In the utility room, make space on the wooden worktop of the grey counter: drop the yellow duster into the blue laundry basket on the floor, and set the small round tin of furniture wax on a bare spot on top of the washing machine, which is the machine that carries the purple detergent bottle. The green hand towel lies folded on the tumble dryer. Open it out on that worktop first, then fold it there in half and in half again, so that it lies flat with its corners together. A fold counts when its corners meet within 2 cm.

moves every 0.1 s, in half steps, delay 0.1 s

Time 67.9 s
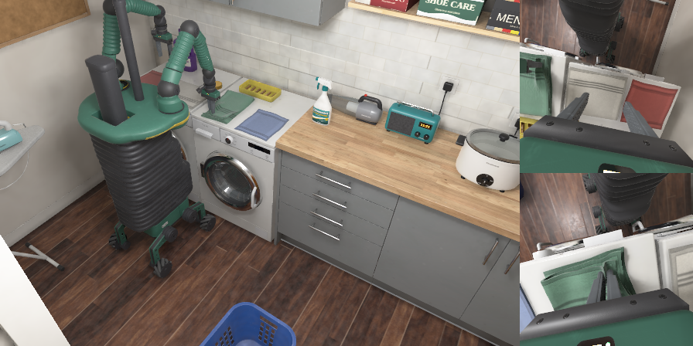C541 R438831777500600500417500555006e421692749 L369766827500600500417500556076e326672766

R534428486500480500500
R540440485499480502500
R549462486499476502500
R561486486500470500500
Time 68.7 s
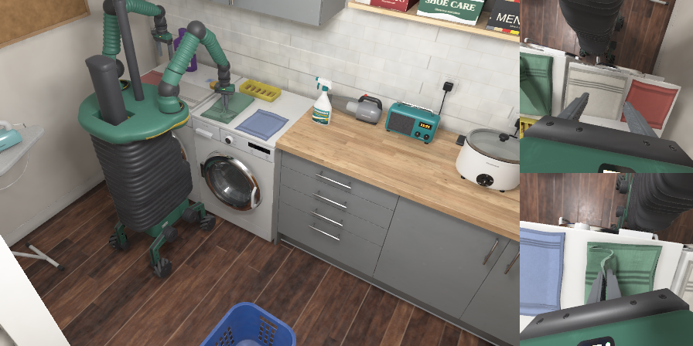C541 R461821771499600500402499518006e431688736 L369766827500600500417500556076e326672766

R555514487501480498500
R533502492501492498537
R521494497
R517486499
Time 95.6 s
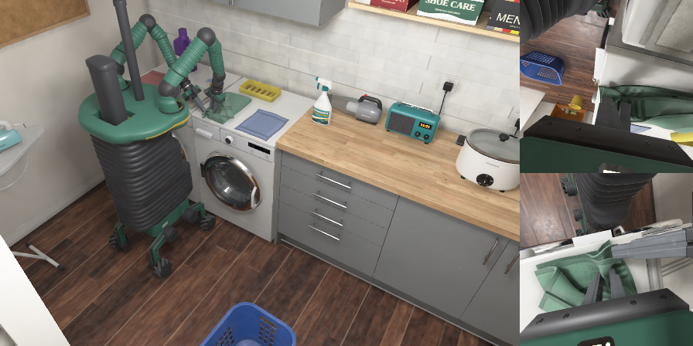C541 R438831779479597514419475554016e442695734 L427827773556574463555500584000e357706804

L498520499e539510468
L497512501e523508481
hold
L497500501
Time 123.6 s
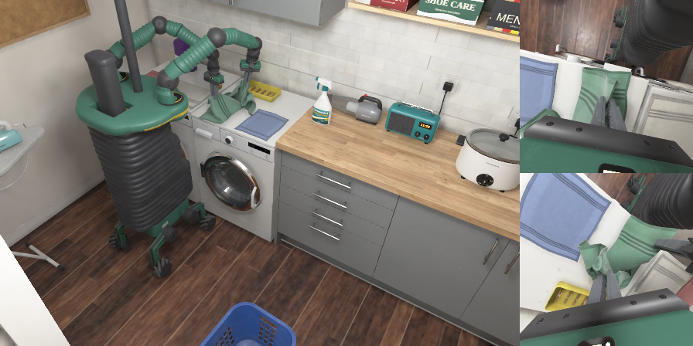C541 R489787784479597514404482479006e455690720 L444804773497600501417497555007e376701787

Re531532470
Re530534471
R497494498500498500500e527536472 L494494501501502498500
R498478487498492496500e512516477 L483472513501514498500
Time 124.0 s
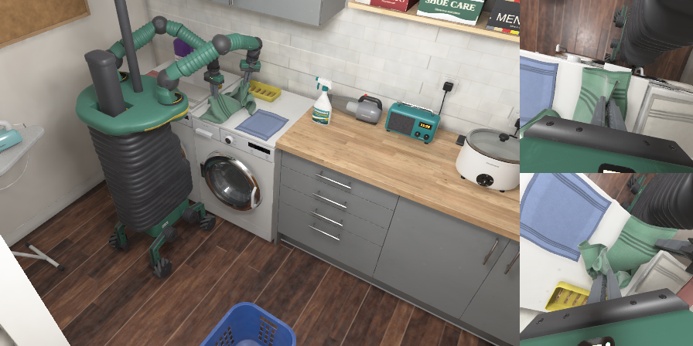C541 R489787784479597515404482479006e461695712 L444804773498600501417497555007e376701787

R501456472496486491500e494486480 L470442526498528499500
R499440464496480488500 L460422534498534499500
R497436463496478488500 L456420536498536499500
R500438462496478488500 L456422536500538500500
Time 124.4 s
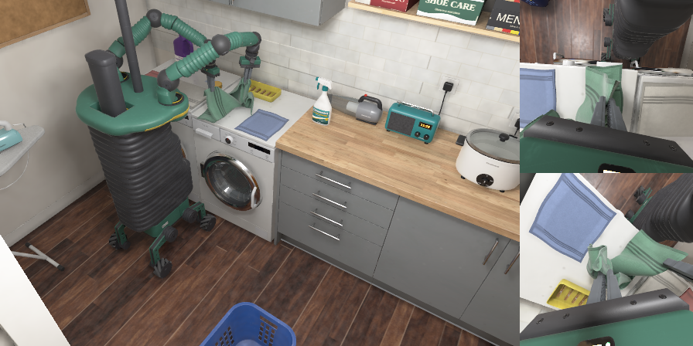C541 R490778778483598510406487469006e460693707 L438792778499600501429499571007e369694791

R503442462496478488500 L459422536500538500500
R504442460495480490500 L462422535500538500500
R504440460495480490500 L460422534499538502500
R503442462496478488500 L457424535499536502500e452476517
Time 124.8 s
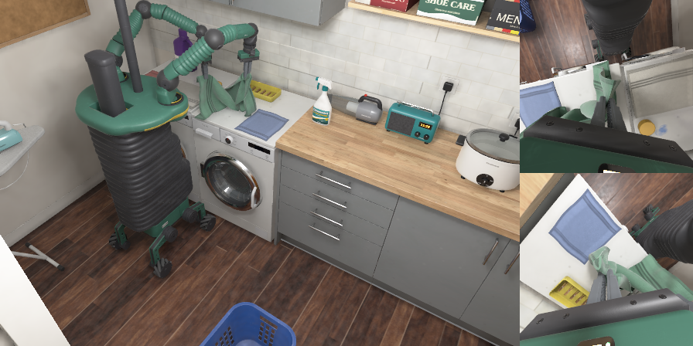C541 R491766770491599505411494455006e455685703 L430776786500600501452499588007e357684794

R502444463496478488500 L457426535500536500500
R505446465495480490500 L455432535499538502500
R506448464493482489500e482482487 L453436534500538504500
R508452465492482490500 L451440533500536507500
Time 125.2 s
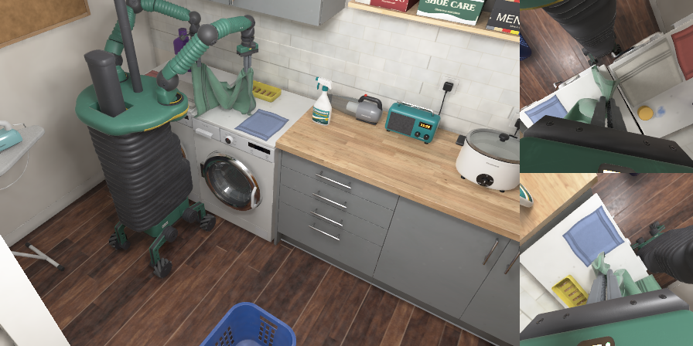C541 R492755762499600500419499442006e448678699 L421761794500600500478500598007e345677797

R508454465491482492500 L447442533503534511500
R508456465491484492500 L444448534503534514500
R509456466492484490500 L444450534503536514500
R509458466492484490500 L442452532502536513500e476494504
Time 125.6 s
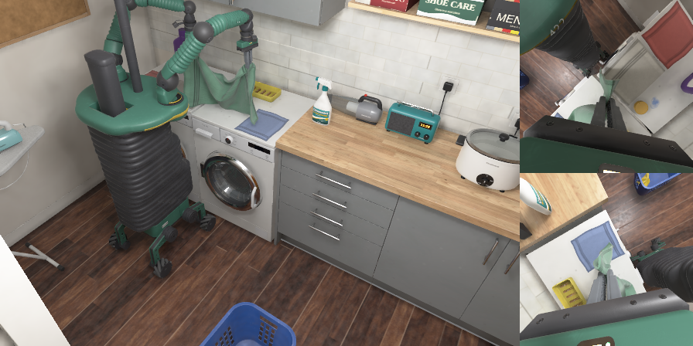C541 R495746755506600495427501432006e444674696 L411750801493600503504497600007e338674796

R508460468492484490500 L441452531502534513500e474494505
R508460468491484492500 L441454534503534514500
R508458468491484492500 L441454534503536514500
R504460467492486490500 L439456530503536514500
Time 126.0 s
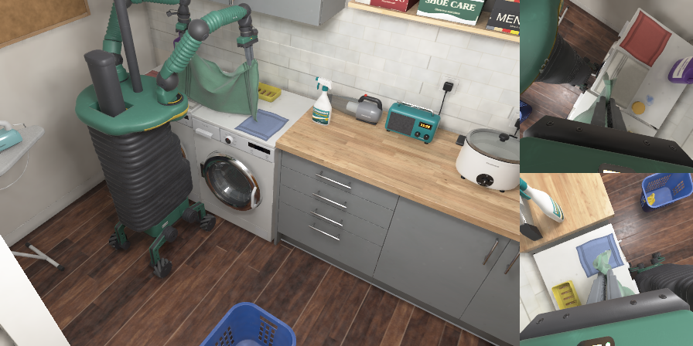C541 R497738748513599490435501424006e439671694 L399740808486599507530497595007e331671796

R493464470492486490500 L432458526503534514500
R475468473493486493500 L425464519503530511500e453482480
R459470475494488494500 L419470513502524508500e445480475
R439476477e433470487 L410476508501514506500e435476464
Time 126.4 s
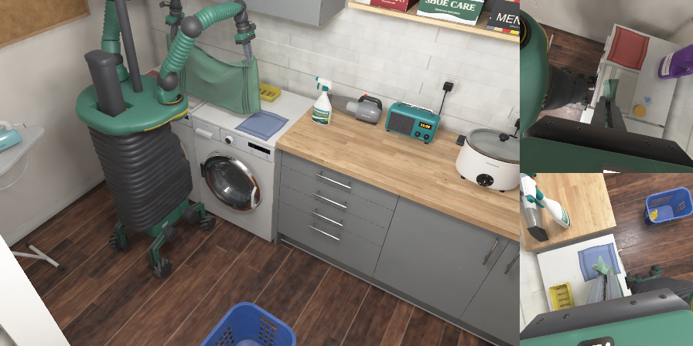C541 R495731742520597486443500418006e431667692 L385732814480597513552499585007e322667793

R424482479498498499500e432474481 L403480501e428478457
R408488481e437484468 L395486494e416490469
R396492482e469502441 L391492489e404508492
R390492484e507522417 L388494487499500502500
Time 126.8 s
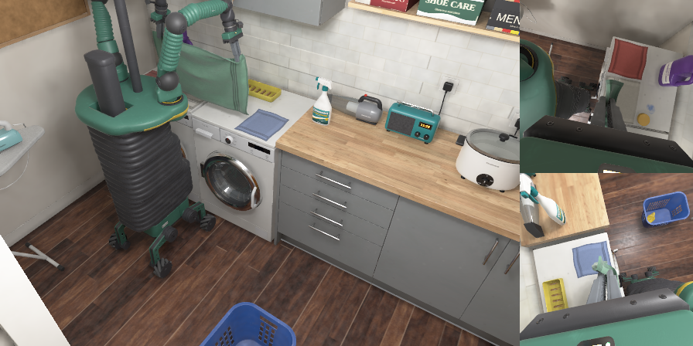C541 R479728738522596486445500416006e417661688 L365729814480597515556499583007e306663785

R390490484e531536416 L388494487
R390492484e542542432 L391494486
R390494484e548542450 L391494486
R391494482e533530466 L390494488e408546481
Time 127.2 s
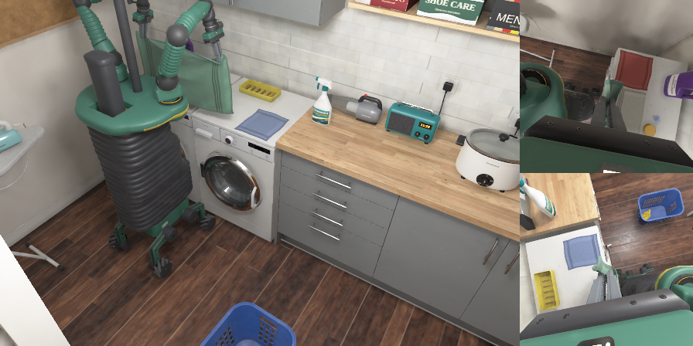C541 R456727735523596486445501416006e420668671 L342728811480597515556499583007e282670786

R393492483e528522482 L390494488e415538459
R426494487e525514494 L422496489e445524464
R469496493e516508501 Le481510486
Re508502503
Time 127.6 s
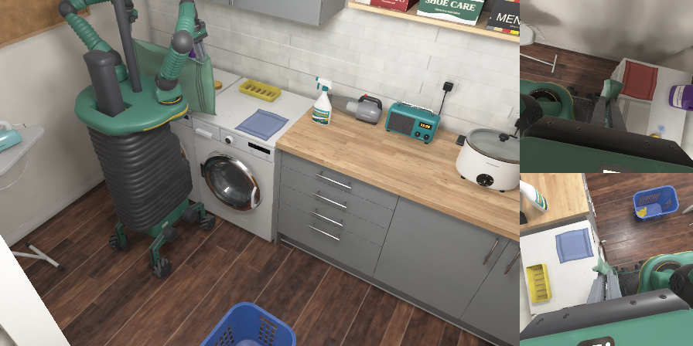C541 R437726733523596486445501416006e426673665 L323727809480597515556499583007e265679780

L506498501
hold
R499498497500500500500
hold
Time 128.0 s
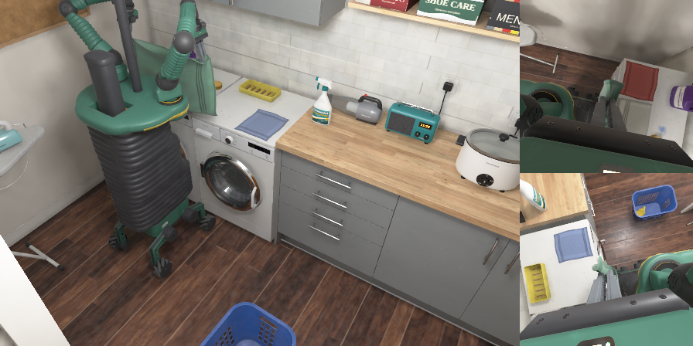C541 R438727733521597486445500417006e427673666 L324727809479597514556500583007e265679780

hold
hold
R501498498
hold
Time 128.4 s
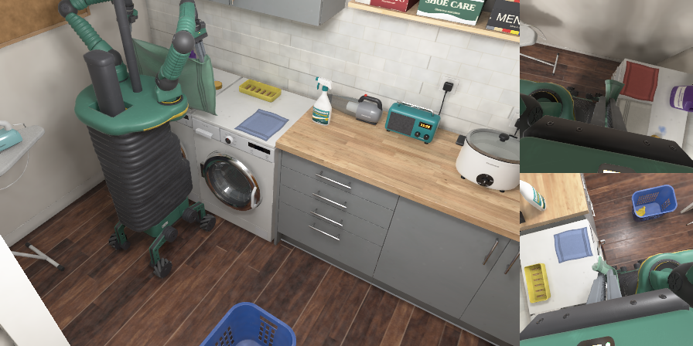C541 R438727733522597486445500417006e427673666 L324727809479597514556500583007e265679780

hold
hold
hold
hold
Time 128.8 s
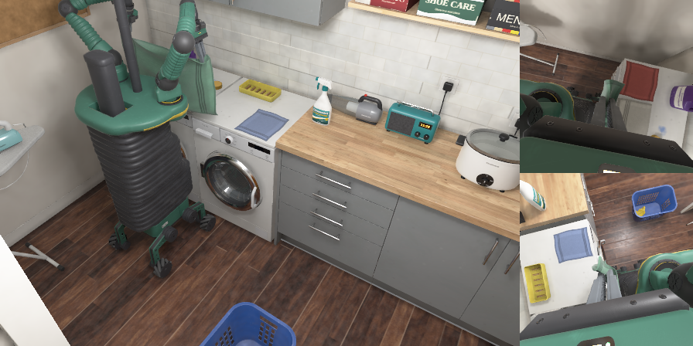C541 R438727733521597486445500417006e427673666 L324727809479597514556500583007e265679780

hold
hold
hold
hold
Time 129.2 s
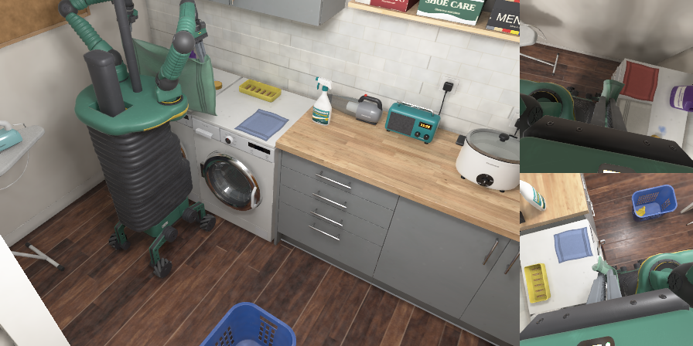C541 R438727733521597486445500417006e427673666 L324727809479597514556500583007e265679780

B500498500
B501492500
B501483500
B502475500
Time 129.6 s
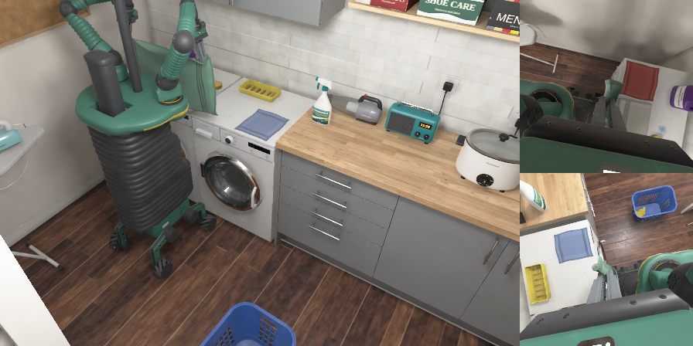C541 R438726733522596485445500417006e428673665 L325728809480597514556500583007e266679779

B503468500
B503460500
B503454500
B504449500
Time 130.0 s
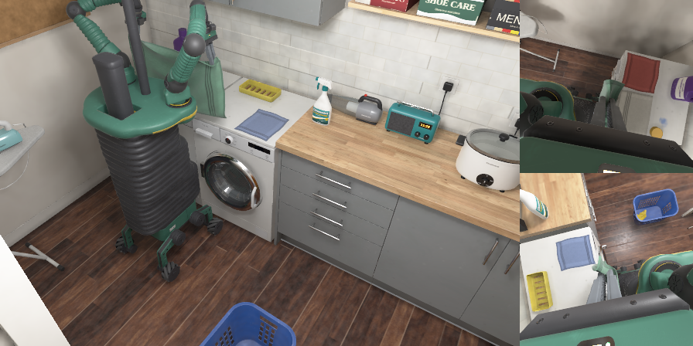C541 R453726724522597486445500417006e441674657 L339728800480597514556500583007e279678772

B505444500
B505439500
B505436500
B505434500
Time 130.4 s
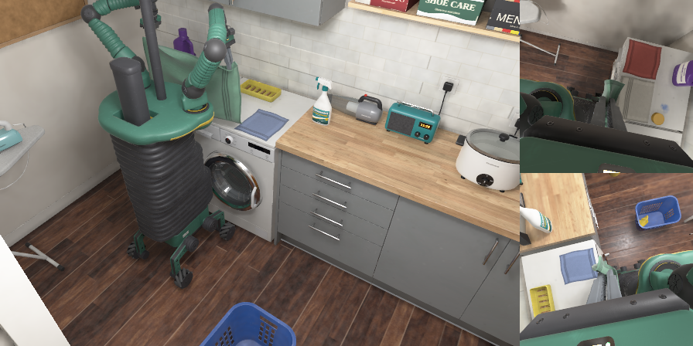C541 R476726712522597486445500417006e463673645 L362728788480597514556500583007e301678760

B506432500
B506431499
B505432499
B505433500
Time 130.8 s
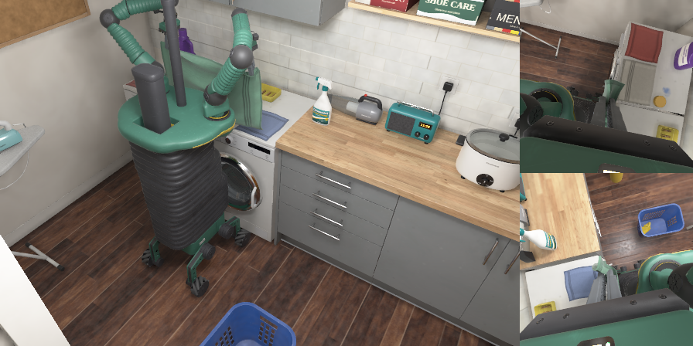C541 R503727696521597486445500417006e489673631 L390727773479597514556500583007e327678745

B505436500
B505439500
B505444500
B504449500
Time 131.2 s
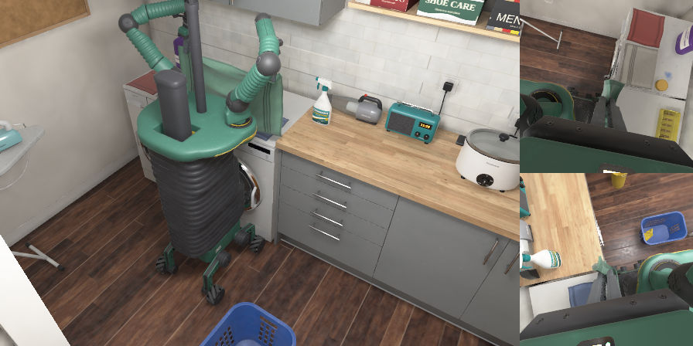C541 R529727682521597486445500417006e514673617 L415727758479597514556500583007e352679731

B504454500
B503460500
B503468500
B502476500
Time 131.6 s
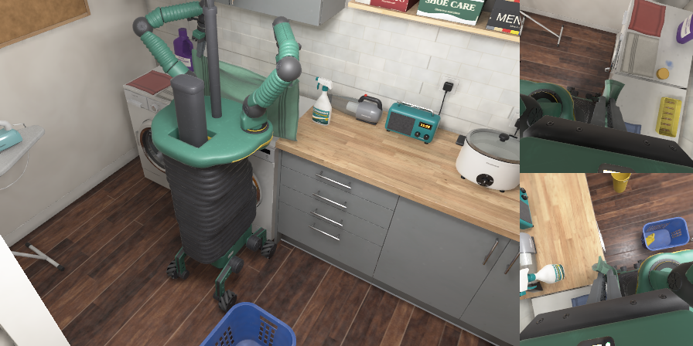C541 R546727672521597486445500417006e533673607 L433727749479597514556500583007e371679721

B501483500
B500491500
B500496500
B500495500
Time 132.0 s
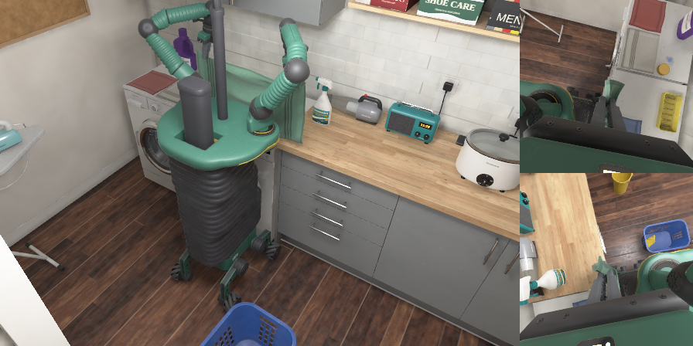C541 R551727669521597486445500417006e539673603 L438727746479597514556500583007e377679717

B500488500
B500481500
B500474500
B500468500
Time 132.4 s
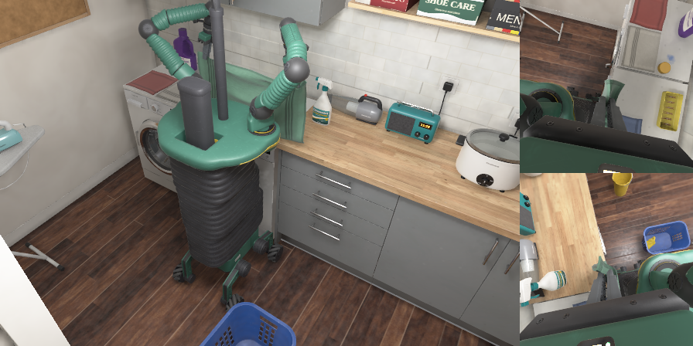C541 R554726668522596485445500417006e544673600 L440728744480597514556500583007e382679714

B500463500
B500458500
B500453500
B500449500
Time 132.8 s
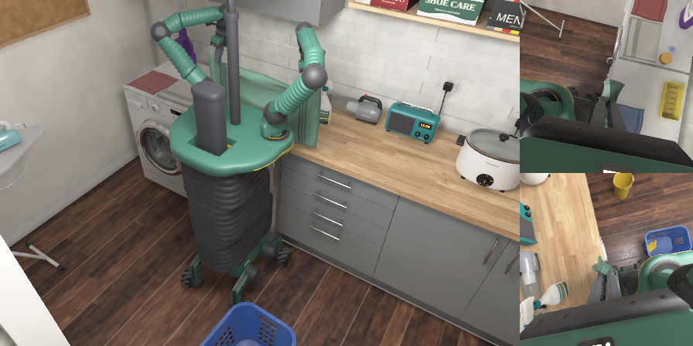C541 R570727656521597486445500417006e558673590 L457727733479597514556500583007e396678705

B500445501
B500441501
B500437500
B500434500
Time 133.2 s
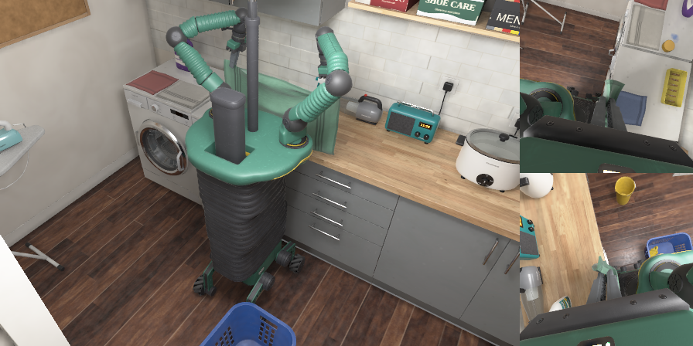C541 R591726643522597486445500417006e578673577 L477728719480597514556500583007e416678691

B500432500
B500431500
B500430500
B500429500
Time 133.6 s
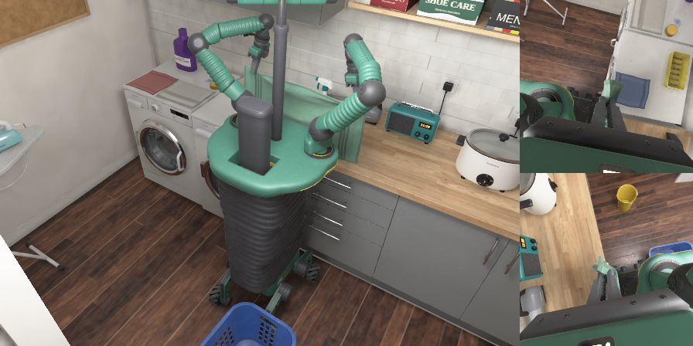C541 R617727625521597486445500417006e603673560 L503727702479597514556500583007e441678675

B500429500
B501430501
B501431501
B500433500
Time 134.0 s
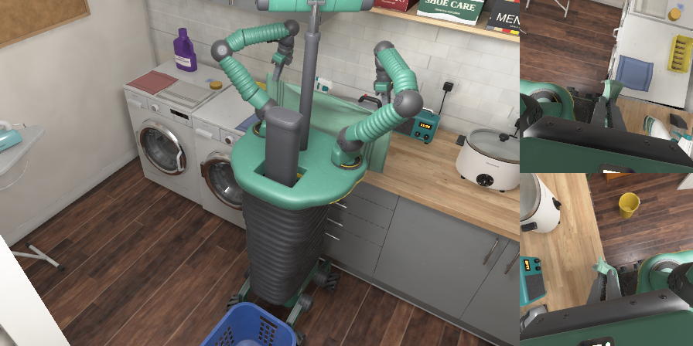C541 R643727608522597486445500417006e630673543 L530727684479597514556500583007e467679657

B499436500
B500439500
B500442500
B500446500
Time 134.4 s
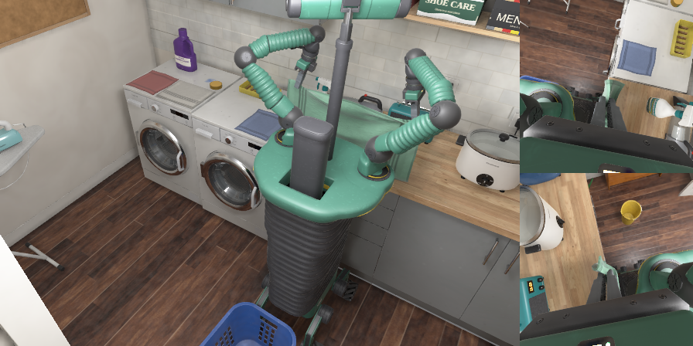C541 R668727592521597486445500417006e654673527 L554727668479597514556500583007e492679641

B500451500
B500455500
B500460500
B500466501
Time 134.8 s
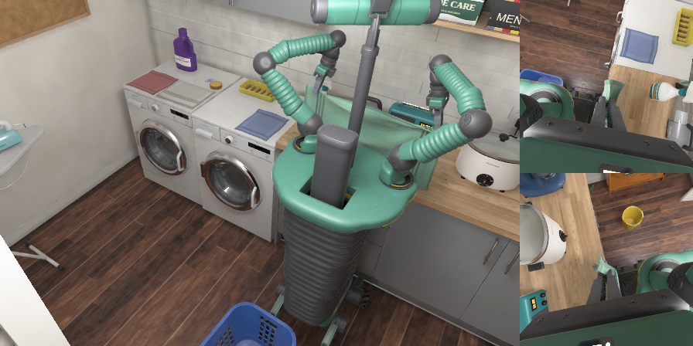C541 R686727580521597486445500417006e673673514 L572727656479597514556500583007e510679628

B500472501
B500478500
B500485500
B500491500
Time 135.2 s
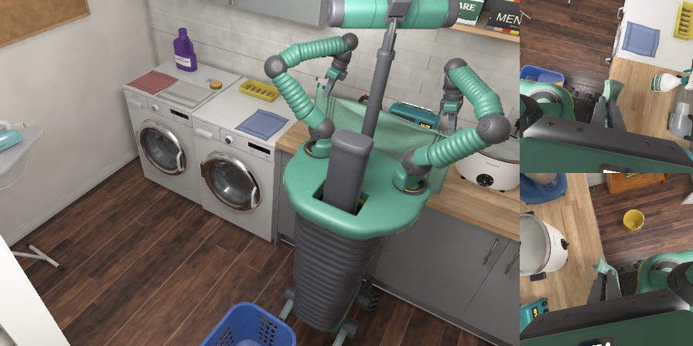C541 R696727573521597486445500416006e684673508 L582727649479597514555500583007e521679621

hold
hold
hold
hold
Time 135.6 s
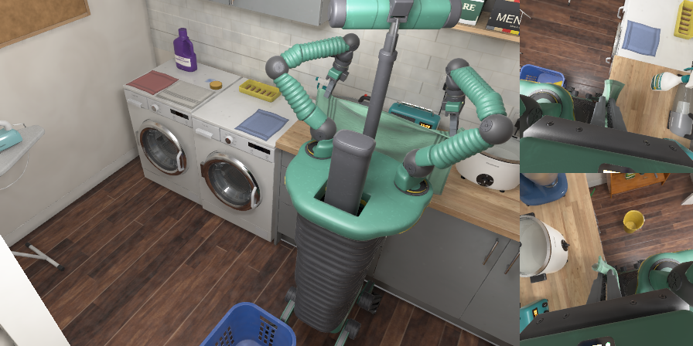C541 R696727573521597486445500416006e685673506 L582727649479597514555500583007e523679620

hold
hold
hold
hold
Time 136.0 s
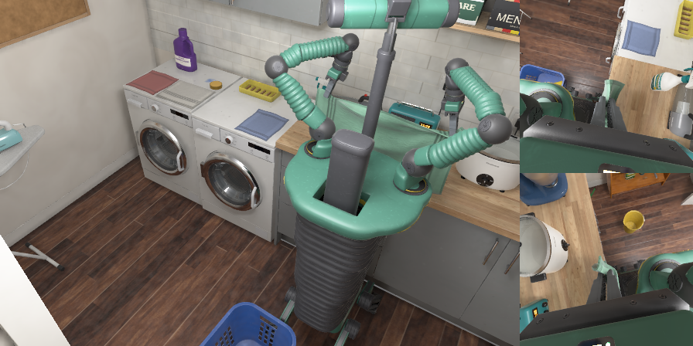C541 R696727573521597486445500416006e686673506 L582727649479597514555500583007e523679620

hold
R497502498 L498502496
R495530490498500496500 L493528489502500504500
R495560485495500492500e515512495 L492554486505500508500
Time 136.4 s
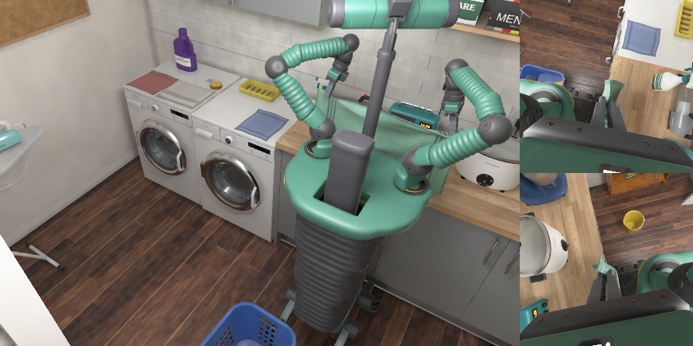C541 R696728573522597486445500417006e686673506 L582729649479597514555500583007e523679620

R507572504495500492500e526506516 L504566505505500510500
R524568534497500493500 L522568533505500508500
R542558561497500493500 L541560563504500505500
R552550579497498493500 L549550580504500505500
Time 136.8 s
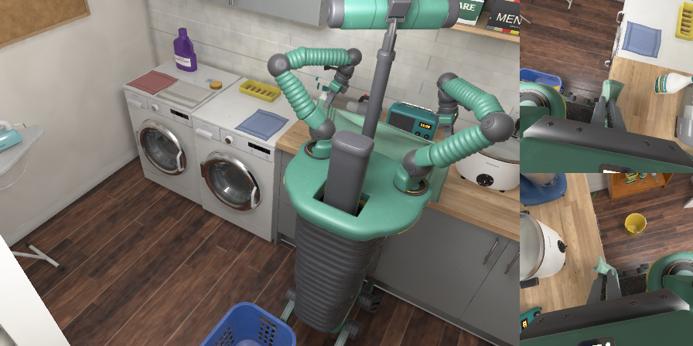C541 R699743576526595482444500417006e689673510 L585743651473595517555501583007e526677621

R554550583495498492500 L550548583507500507500
R550554575495500490500 L549554577510500511500
R544550562496500488500 L542552566510500511500
R540546553497498486500 L534546556511502509500
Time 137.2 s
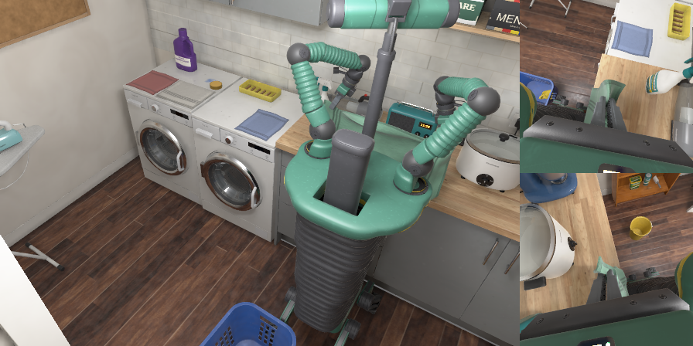C541 R709755592531592477444498417006e685664532 L595755668466592520555502584007e545670629

R539546550497498486500 L531546552510502506500
R542554557497498486500 L534556559511500509500
R546566562495498485500 L540566565510500511500e569548583
R549574566494500482500 L545572568509502505500e557560582
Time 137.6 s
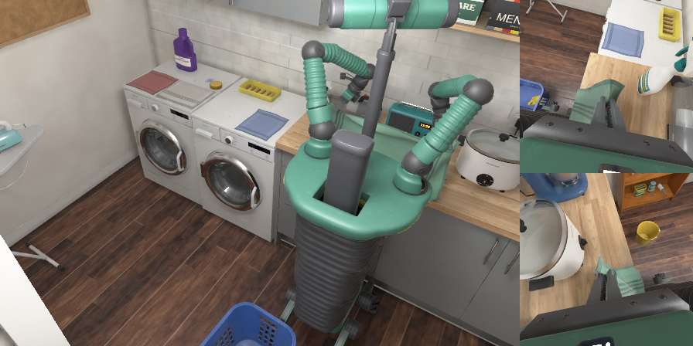C541 R717766604539588474445499417006e690667551 L602767680460588525555501584007e561671639

R549576566496500483500 L542574569507502500500e543562571
R545574561497500482500 L537576565508500495500e539564562
R542574557497500482500 L536576560506500494500e537566554
R543574555497498482500 L536576560506500494500e538568549
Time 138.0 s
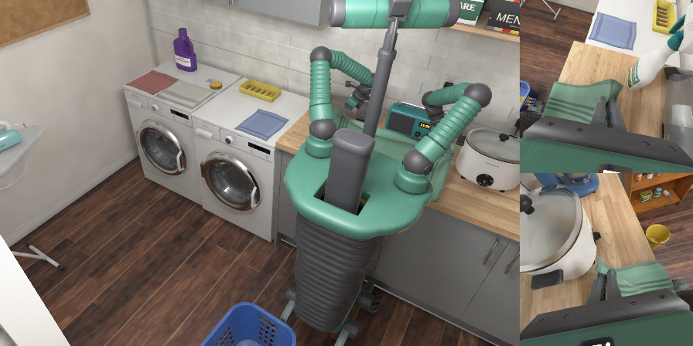C541 R727783618547583470444502417006e702682571 L612783694460588528555498584007e571685655

R543574555497498482500 L535574562506500494500e537568542
R545568553497500482500 L534570559e534566535
R542562550499500483500 L534564556505502496500
R539554548503500488500 L530556554506502494500
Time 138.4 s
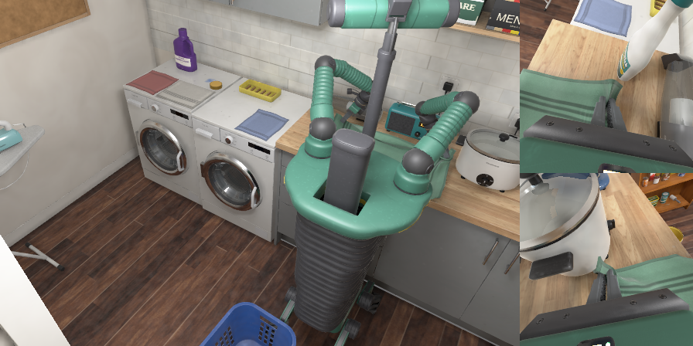C541 R735799630556576467444505417006e705699587 L620799706463588529555495584007e579699664

R536548544505498491500 L526548549507500493500
R534540540507498493500 L525540546507500493500
R532536539506500494500 L525534544505502491500
R532532539506500494500 L525532544505502491500e516546512
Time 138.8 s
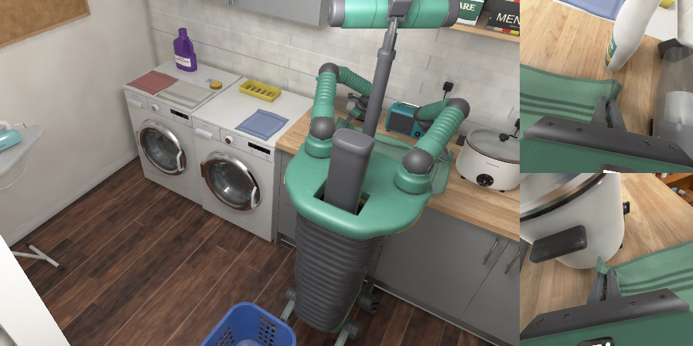C541 R742810640559574469445510417006e704712596 L627810716468589531555490583007e585709668

R529528532506498494500 L521528539506500494500
R520514517 L510516522
R510502504 L499502509503500499500
hold
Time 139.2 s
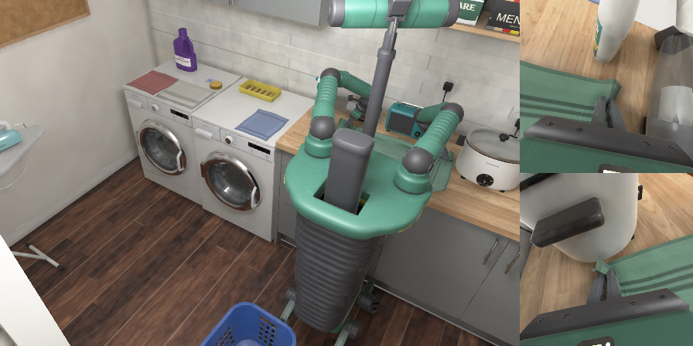C541 R745815646561574472446513417006e702720600 L631815722472590533555487583007e588716669

hold
hold
hold
L496496502
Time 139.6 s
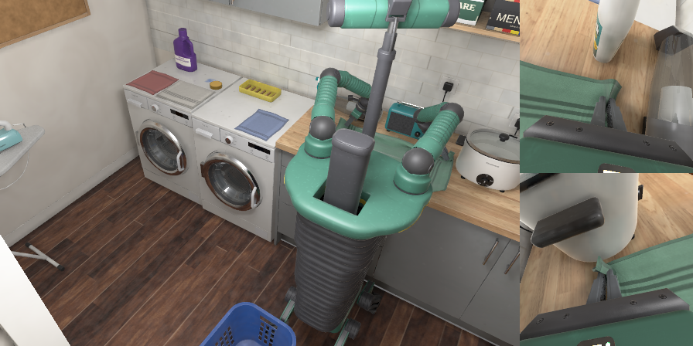C541 R745815646561574472446513417006e702720600 L631815722472590533555486582007e587716670

R500488488 L491486495
R486458470501502503500e515462476 L477454472500500504500
R471426449499500506500e519430458 L464424452497500505500
R463408437497500508500 L460408440496498507500
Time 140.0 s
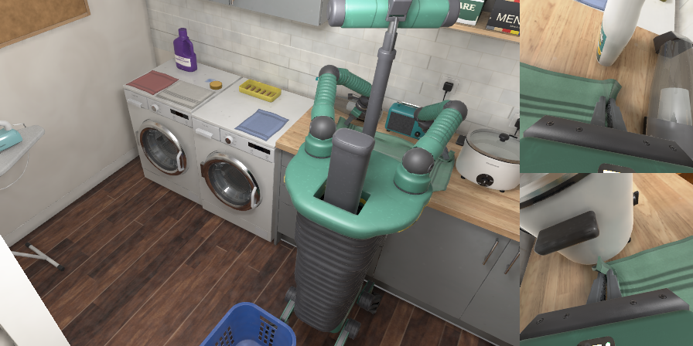C541 R743810643560575472445513417006e703716598 L629810718471590533555488582007e585712669

R461406434498500511500 L457406436496498507500e464432475
R462408436498502511500 L458408439494498506500e461436471
R461410441500502512500 L459412441492498505500e460436466
R463410442500500514500 L460412443493498503500e459436460
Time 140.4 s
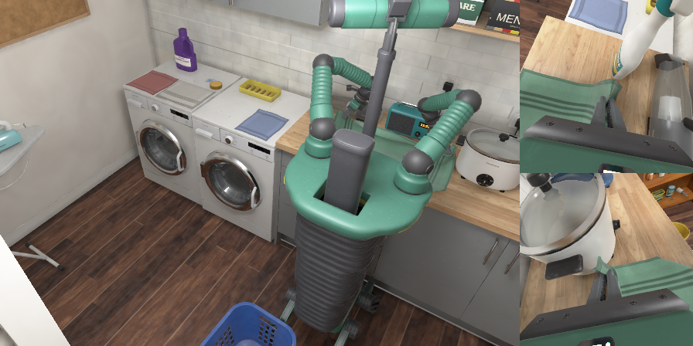C541 R734791630555579472446508417006e705696585 L621791705469590530555492583007e576697663

R462410439504500517500 L460410440493500500500e456436454
R461410438504502517500 L458410439494500499500e453438447
R460410440504502517500 L460410440494498499500e454442441
R461410441506500518500 L460410440491498499500e459446437
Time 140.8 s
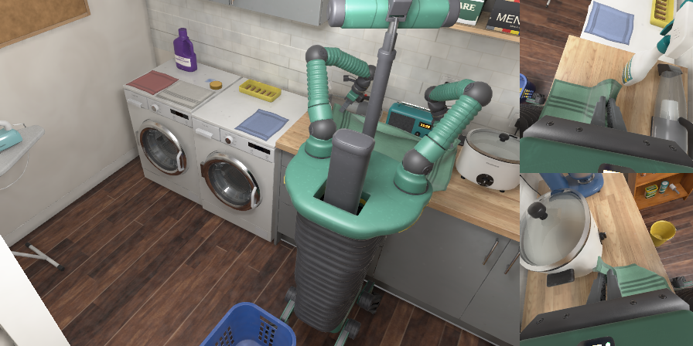C541 R726773618546586475445505416006e700679568 L613773693470592526556495583007e566682653

R461408441506500518500 L461410441491500499500e459450433
R460408440505502519500 L460412440491500499500e459456430
R460410440504502517500e421456425 L460414440e459464430
R459418444503500514500e443472429 L460418443494498499500e459474437
